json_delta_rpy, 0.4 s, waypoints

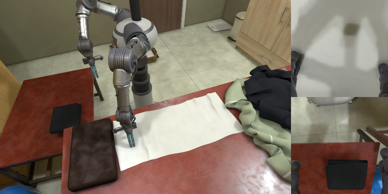R 273 39 861, 0 0 -100, 0 100 0, 83, tips 0 -50 96, 8 49 97, -8 49 97. L 172 461 750, 0 0 -100, -5 -100 0, 83, tips 0 50 96, 8 -49 97, -8 -49 97. Camera 167 888 1472, -14 -66 -74, -95 29 -8

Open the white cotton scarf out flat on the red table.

{"right": {"position": {"x": 0.3, "y": 0.2, "z": -0.1}}, "left": {"position": {"x": 1.8, "y": -4.6, "z": 33.4}, "rotation": {"roll": -0.1, "pitch": 0.0, "yaw": 1.5}, "grip": 0.91, "thumb": {"thumb_x": 0.0, "thumb_y": -7.0, "thumb_z": 0.2}, "index": {"index_x": 0.0, "index_y": 7.5, "index_z": 0.2}, "middle": {"middle_x": 0.0, "middle_y": 7.4, "middle_z": 0.5}}}
